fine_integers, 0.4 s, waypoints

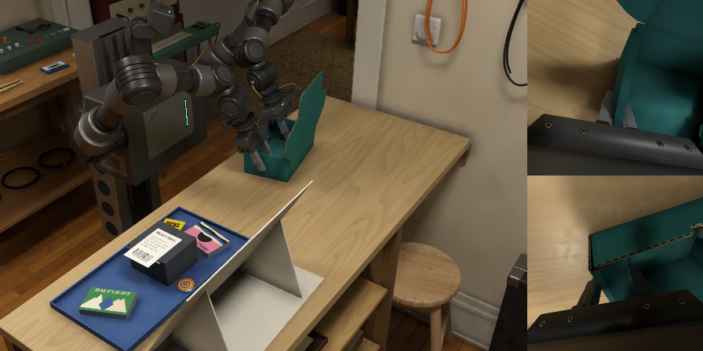R 499 -3 895, 32 23 -92, -20 97 17, 45. L 458 190 870, 42 8 -90, 20 -98 0, 9. Base. Camera 1380 -1246 1879, -48 67 -56, 82 57 -1
49945,-293,89542,-2357,27693,2859,4466,45819,18954,87043,-30099,-3040,-6776,891,0,0,0

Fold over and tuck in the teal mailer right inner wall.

50238,-352,88396,-2455,26850,1659,4131,45985,19006,86526,-30052,-3043,-6895,667,-15,0,0
